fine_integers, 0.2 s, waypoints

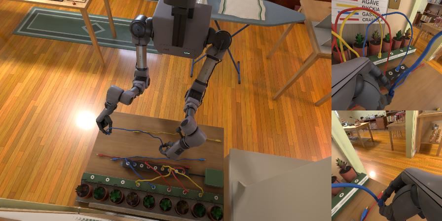R 571 -286 152, 57 39 -73, 35 -91 -21, 0, tips 15 36 124, 21 56 125, 5 45 63, -12 43 56, -28 40 50. L 591 27 147, -33 -61 -72, -94 25 21, 0, tips 10 -40 123, 21 -57 125, 5 -45 63, -12 -42 56, -28 -39 51. Base. Camera 921 78 1158, -48 -7 -87, -20 98 3
57067,-28631,15241,-26251,-3807,-9442,0,1485,3624,12387,2123,5607,12508,500,4460,6293,-1176,4270,5571,-2779,4031,5038,59112,2733,14711,15444,-18531,3607,0,977,-3963,12287,2132,-5702,12503,500,-4479,6292,-1168,-4202,5646,-2758,-3936,5082,0,0,0

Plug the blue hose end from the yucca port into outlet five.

57043,-28659,15227,-26261,-3863,-9421,17,2058,5811,11494,1924,3517,11504,500,4464,6289,-1165,4274,5564,-2736,3946,5124,59099,2667,14692,15434,-18530,3593,47,1764,-5810,11559,1961,-3726,11606,500,-4480,6284,-1145,-4123,5701,-2725,-3903,5159,4037,4382,575
